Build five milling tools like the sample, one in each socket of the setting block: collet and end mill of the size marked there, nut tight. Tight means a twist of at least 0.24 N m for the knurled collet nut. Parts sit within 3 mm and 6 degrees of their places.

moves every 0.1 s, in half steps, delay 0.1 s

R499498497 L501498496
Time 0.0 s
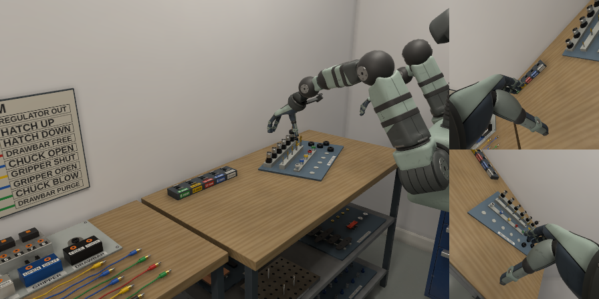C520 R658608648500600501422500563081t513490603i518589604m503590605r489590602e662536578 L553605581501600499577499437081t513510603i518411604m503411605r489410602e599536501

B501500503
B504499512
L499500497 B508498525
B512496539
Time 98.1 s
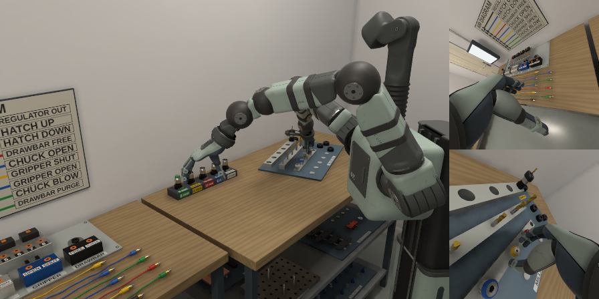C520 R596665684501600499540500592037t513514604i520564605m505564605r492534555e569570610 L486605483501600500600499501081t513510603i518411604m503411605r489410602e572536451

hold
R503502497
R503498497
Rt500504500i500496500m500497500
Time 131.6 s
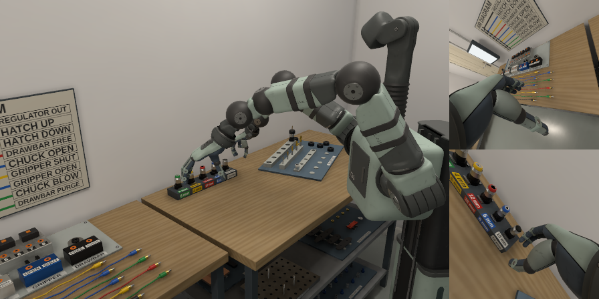C520 R520650644500600501423499564037t512515605i520564605m506564605r492534555e553558578 L486605483501600500600499501081t513510603i518411604m503411605r489410602e572536451

R634512522500530497500
R634512519501530498500e518492525
R633512517500530500500e519496531
R630512518500530500500
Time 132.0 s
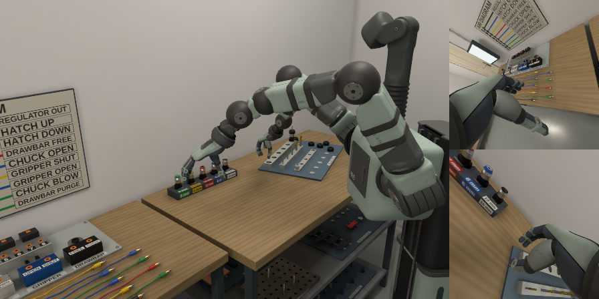C520 R544652648501600501437500578037t512515605i520564605m506564605r492534555e557555582 L486605483501600500600499501081t513510603i518411604m503411605r489410602e572536451

R630514521500530500500
R626516520500528500500
R607522514498524499500
R586526511498520499500
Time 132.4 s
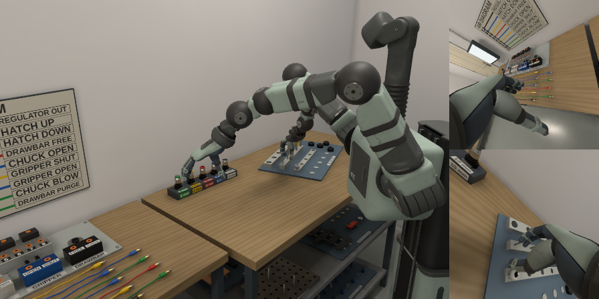C520 R571656653500600500455500589037t512515605i520564605m506564605r492534555e564555592 L486605483501600500600499501081t513510603i518411604m503411605r489410602e572536451

R552528506500512500500
R524526502
R506516499501502498500
hold
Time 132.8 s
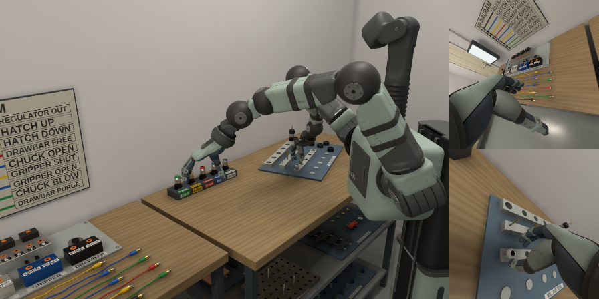C520 R580662654500600500461500592037t512515605i520564605m506564605r492534555e568559601 L486605483501600500600499501081t513510603i518411604m503411605r489410602e572536451

hold
hold
hold
hold
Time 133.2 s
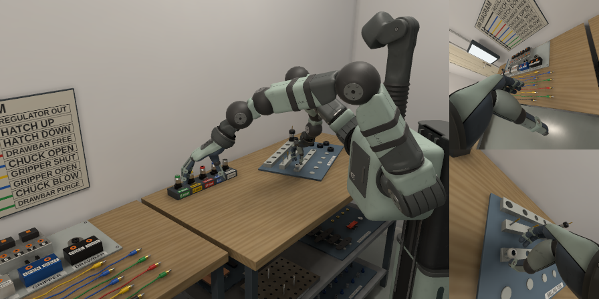C520 R580662654501600500462500592037t512515605i520564605m506564605r492534555e567559601 L486605483501600500600499501081t513510603i518411604m503411605r489410602e572536451

hold
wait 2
R503512497
R504526498
R504530498
